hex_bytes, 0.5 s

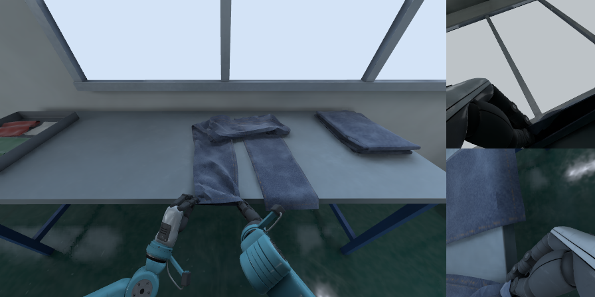R 62 456 259, -41 21 89, 53 85 5, 0, tips 13 40 125, 22 47 125, 2 49 125. L -97 440 260, 40 34 85, 1 93 -38, 0, tips 14 -40 125, 22 -49 125, 5 -47 125. Base. Head 0 40. Camera 465, 0 64 77, 100 0 0

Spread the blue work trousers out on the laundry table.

7F680B7FE800800800FEE8008008008008008008008008007F8818806800800800FE6800800800800800800800800800800800800800800
